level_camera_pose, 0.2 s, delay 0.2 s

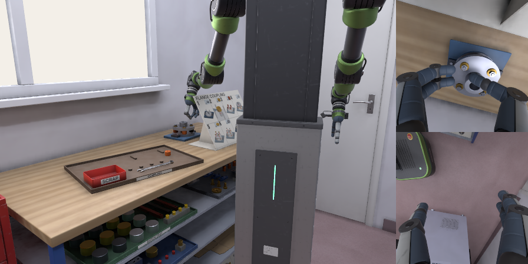R 715 392 1509, 0 100 0, 36 0 93, 126, tips 0 -75 146, 12 74 147, -12 74 147. L -36 325 1731, 4 99 10, -51 11 -85, 22, tips 0 20 130, 12 -19 131, -12 -19 130. Base. Camera 436, 0 23 97, 100 1 0
R679598627500600500536500593126t500500500i500500500m500500500 L491581683504599510449511415022t500500500i500500500m500500500 B500500500

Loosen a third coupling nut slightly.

L490590682502600506447506415022
